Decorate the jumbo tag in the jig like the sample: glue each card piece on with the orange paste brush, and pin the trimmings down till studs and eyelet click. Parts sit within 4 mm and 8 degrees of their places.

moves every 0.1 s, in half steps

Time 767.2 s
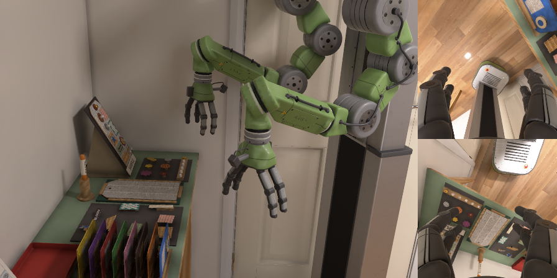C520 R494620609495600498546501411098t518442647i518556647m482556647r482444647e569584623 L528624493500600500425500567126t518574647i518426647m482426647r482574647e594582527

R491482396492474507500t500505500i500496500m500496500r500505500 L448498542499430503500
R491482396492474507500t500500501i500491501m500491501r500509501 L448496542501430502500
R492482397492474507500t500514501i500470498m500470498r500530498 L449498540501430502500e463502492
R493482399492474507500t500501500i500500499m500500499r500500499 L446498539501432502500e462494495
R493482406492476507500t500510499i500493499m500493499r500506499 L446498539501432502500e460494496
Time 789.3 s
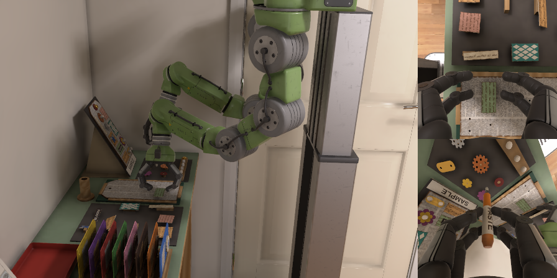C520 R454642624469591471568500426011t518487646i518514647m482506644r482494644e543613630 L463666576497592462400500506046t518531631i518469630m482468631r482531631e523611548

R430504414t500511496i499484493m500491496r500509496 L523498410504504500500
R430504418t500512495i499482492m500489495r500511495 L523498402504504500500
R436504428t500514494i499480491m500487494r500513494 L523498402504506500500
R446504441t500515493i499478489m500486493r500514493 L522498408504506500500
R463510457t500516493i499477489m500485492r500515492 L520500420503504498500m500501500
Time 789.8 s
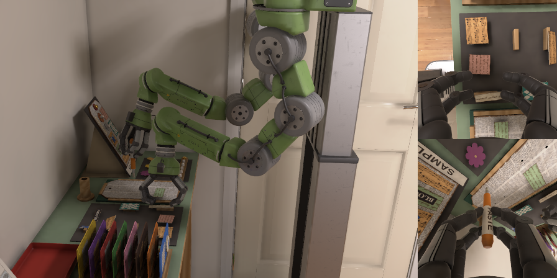C520 R435644603470591472568500427010t518487646i518513646m482505644r482494644e527611627 L469665551496595468401499511047t518531631i518468630m482468631r482531631e538614533

R477516474i499477489 L518504433502502499500
R491514489i499477489 L512508451500502500500
L508514467500502500500
Rt500511495i499484493m500492496r500508496
R501498502t500507497i499490496m500497499r500503499 L502504496
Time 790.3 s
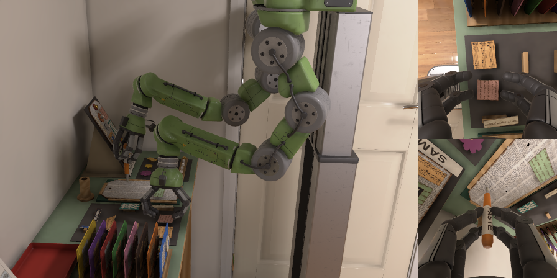C520 R431646599469591471568500427010t518487646i518513646m482505644r482494644e524611626 L471668539496595470401500512047t518531631i518468630m482469631r482531631e545615530

Ri499490496
Ri499489496
Ri499488496
hold
hold
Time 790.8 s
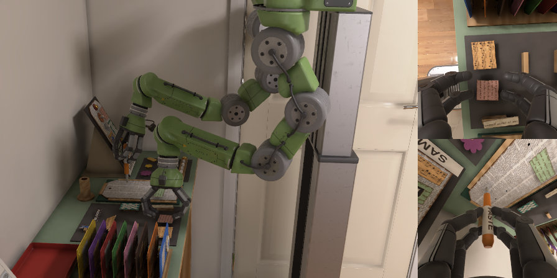C520 R431646599469591471568500427011t518487646i518514647m482506644r482494644e524611626 L471668539496595469401500512047t518531631i518468630m482469631r482531631e545615530

hold
Ri499488495
Ri499488495
Ri499488495
Ri499489495
Ri499489495
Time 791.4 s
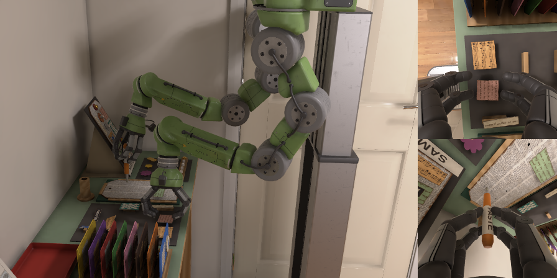C520 R431646599469591471568500427011t518487646i518513647m482506644r482494644e524611626 L471668539496595469401500512047t518531631i518468630m482469631r482531631e545615530

Ri499489495
R503500501i499489496
R501508502i499489496 L499506498
R501516502i499489496 L499512498
R500512500i499488496 L499516498
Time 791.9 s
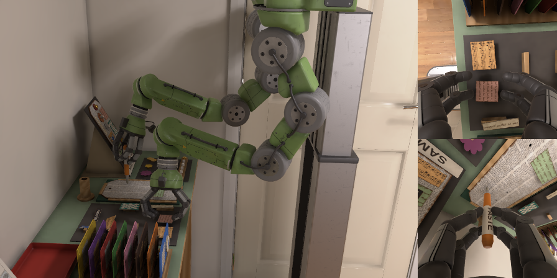C520 R431648600469591471568500426011t518487646i518514646m482506644r482494644e524612626 L471669539496595469401500512047t518531631i518468630m482469631r482531631e545615530

R502504499i499488496 L499514498t500498500i500503500m500503500r500497500
Rt500509497i499486495m500494497r500506497 L500508500t500496500i500505500m500505500r500495500
Rt500510496i499484494m500491496r500509496 L499502503t500496500m500505500
R503498501t500512495i499482492m500489495r500511495 Lt500495500i500505500m500505500r500495500
R498492501t500514494i499480491m500487494r500513494 Lt500496500i500504500m500501500r500496500
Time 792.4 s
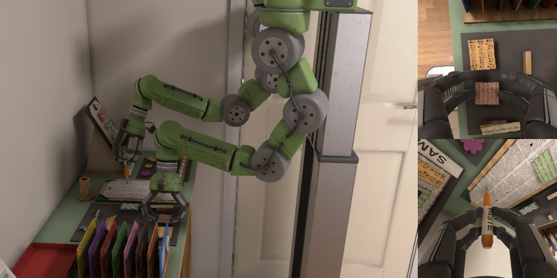C520 R431648599469591471568500426010t518487646i518513646m482506644r482494644e524612626 L471671539496595469401500512039t518527631i518473630m482473631r482527630e544616530

R480490502t500512495i499482492m500490495r500510495 Lt500501500i500501500r500499500
R463494504t500507497i499489496m500497499r500503499 Lt500501499i500502499m500505498r500496498
R469502502i498490496 Lt500500499i500502499
R488510500i498489496m500496498r500504498
Ri498490496m500497498r500503498
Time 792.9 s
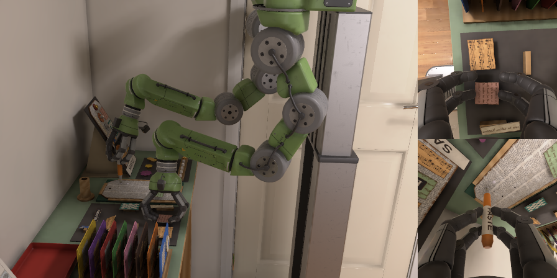C520 R425648600469591471568500427011t518487646i518513646m482506644r482494644e519610626 L470671539496595469401500512033t518526630i518477629m482473631r482527630e544616530

R504504500i498490496
Rt501509496i498487495m500494497r500506497
R503502501t501511496i498484494m500491497r500509497
R503494501t500512495i498482492m500489495r500511495
R502486503t500514494i498480491m500487494r500513494
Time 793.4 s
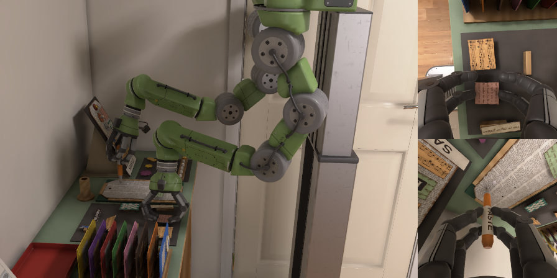C520 R425648600469591471568500426010t519487646i518513646m482506644r482494644e519611626 L470671539496595469401500512033t518525630i518477629m482473631r482527630e544616530

R498480520t500512495i498482492m500490495r500510495
R495480535t500507498i498489497m500497499r500503499
R497488530i498489497
Ri498489497
R501498502t500507497i498490496m500497499r500503499
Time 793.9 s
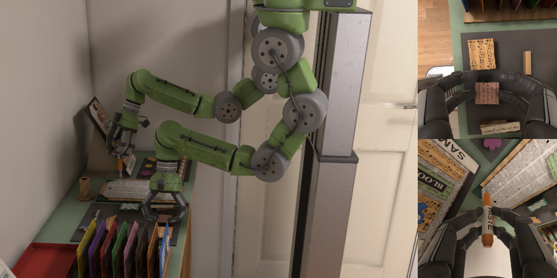C520 R425645605469591471568500427011t519487647i518514647m482506644r482494644e518610628 L470671539496595469401500512033t518525630i518477629m482473631r482527630e544616530

Rt500506497i498491496m500498499r500502499
R504498502t500505498i498492497m500500499r500501500 L503498501
R513492513i499493497r500500499 L503490501
R526484529i499492497m500499499r500501499 L501480502
R543484549t500506497i499492496m500498499r500502499 L499476505
